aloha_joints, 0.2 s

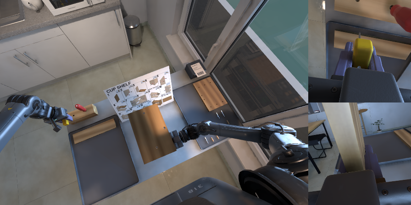R joints -1 45 -59 90 -28 46 2, 206 -54 196, 4 100 2, 100 -4 0, 20. L joints 77 36 -114 56 -58 8 114, 561 383 193, -1 0 -100, 0 -100 0, 26. Torso joints 660. Base. Camera 209 -21 965, 30 -13 -94, -40 -92 0
[1.340, 0.635, -1.982, 0.977, -1.013, 0.139, 1.994, 0.27, -0.015, 0.785, -1.033, 1.570, -0.480, 0.802, 0.026, 0.21, 0.660, 0.000, 0.000, 0.000]

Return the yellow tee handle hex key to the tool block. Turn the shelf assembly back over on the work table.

[1.340, 0.636, -1.982, 0.977, -1.013, 0.139, 1.994, 0.00, -0.031, 0.805, -1.040, 1.593, -0.480, 0.792, 0.015, 0.00, 0.660, 0.011, 0.004, 0.000]
